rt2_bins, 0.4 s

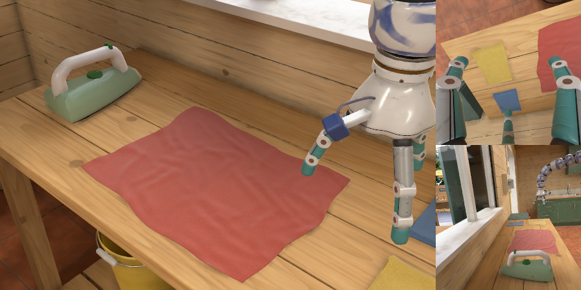R 898 -112 247, 0 0 -100, 0 100 0, 142, tips 0 -82 147, 71 41 147, -71 41 147. Camera 679 -536 610, 6 82 -57, 100 -7 -1

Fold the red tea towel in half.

0 117 133 124 128 128 128 32 128 138 128 120 123 128 136 123 128
